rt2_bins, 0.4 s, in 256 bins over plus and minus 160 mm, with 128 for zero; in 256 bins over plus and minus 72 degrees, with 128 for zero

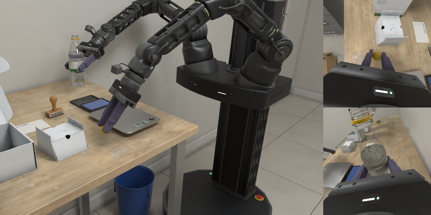R 556 -433 127, 88 23 -42, 25 -97 0, 60. L 731 -17 66, 55 -17 -82, -30 -95 0, 31. Camera 1304 722 535, -69 -61 -40, -67 74 4

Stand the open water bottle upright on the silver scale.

0 131 170 129 128 128 135 137 116 119 162 128 128 137 213
